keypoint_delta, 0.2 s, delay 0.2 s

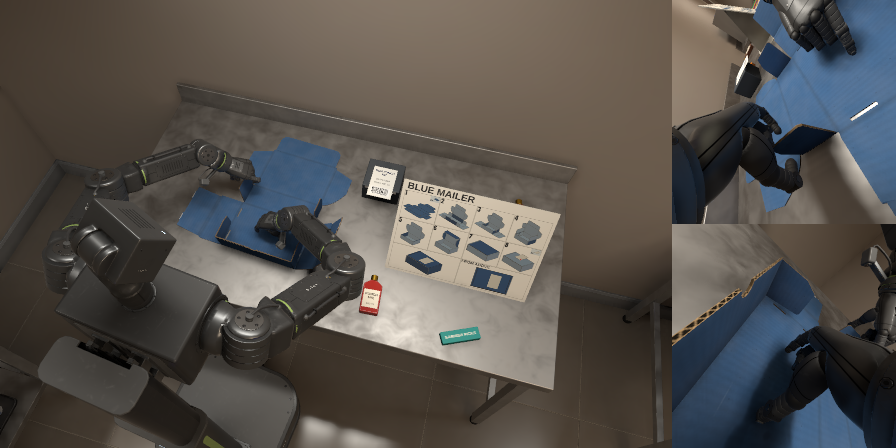R -211 1433 784, -1 100 2, -89 -2 46, 58, tips 12 -11 102, 13 84 105, 5 36 62, -8 34 55, -18 33 50. L -290 1388 962, 4 97 26, -99 0 16, 24, tips 13 -14 91, 13 -65 92, 5 -36 58, -8 -34 55, -18 -33 50. Base. Camera 1444, 0 87 50, 100 0 0

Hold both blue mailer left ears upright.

R498514499489499502516502488t504504501i503493502m500500500l500500499 L499508500504501498495501499t500497500i500503500m501499507r500500500l500500500 B500500500
